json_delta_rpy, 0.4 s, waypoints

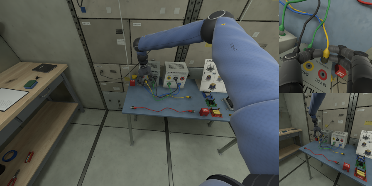R 911 -206 120, 5 -16 -99, -23 96 -17, 12, tips 0 -17 157, 15 16 159, -15 19 159. Base. Camera 137 -22 760, 71 -11 -70, -16 -99 0

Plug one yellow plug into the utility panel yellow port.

{"arm": {"position": {"x": 17.7, "y": -28.2, "z": 0.0}, "rotation": {"roll": -2.5, "pitch": -0.3, "yaw": -16.9}, "grip": 0.00, "thumb": {"thumb_x": 0.0, "thumb_y": 7.8, "thumb_z": -3.6}, "index": {"index_x": 0.0, "index_y": -5.8, "index_z": -2.7}, "middle": {"middle_x": 0.0, "middle_y": -8.9, "middle_z": -3.8}}, "base": {"forward": 0.0, "left": 0.1, "turn_left": 0.0}}
